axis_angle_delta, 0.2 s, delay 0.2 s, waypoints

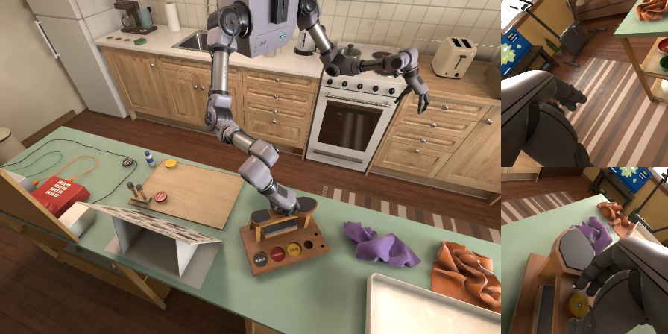R 554 -406 172, -1 -1 -100, 76 65 -2, 36, tips 15 21 124, 23 72 126, 5 72 126, -11 40 66, -27 38 59. L 592 424 256, 0 0 -100, -100 0 0, 96, tips 15 12 123, 26 -105 124, 5 -106 125, -16 -106 122, -40 -102 103. Base. Camera 848 -807 892, -52 45 -72, 66 75 -1

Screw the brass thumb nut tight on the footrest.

right position: -0.1 -0.1 -0.6; rotation: 0.04 -0.01 1.00 22.9; gripper: 3.7; thumb: 0.0 0.0 0.0; index: 0.0 0.0 0.0; ring: 0.0 0.1 -0.1; little: 0.0 0.0 0.1
left position: 0.0 0.0 0.0
base: 0.0 0.0 0.0
